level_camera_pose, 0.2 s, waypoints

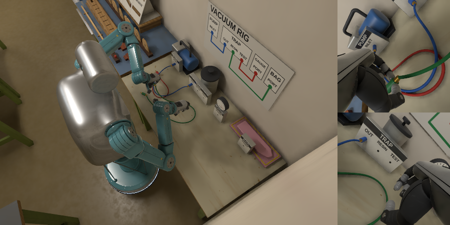R 10 1086 622, 10 99 6, 85 -12 51, 14, tips 17 26 106, 17 68 108, 6 43 74. L -167 1123 851, -16 98 14, -71 -1 -70, 4, tips 18 -34 106, 18 -59 108, 7 -45 63. Base. Camera 1179, -5 87 49, 100 6 0
R503771406510599506585488551014t500500500i500500500m500500500 L458781463484598514429499430004t500500500i500500500m500500500 B500500500

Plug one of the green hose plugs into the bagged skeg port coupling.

R502771406510599506585488551014i501501500m500500499 L462780462487598516423500437000t500494498i501506497
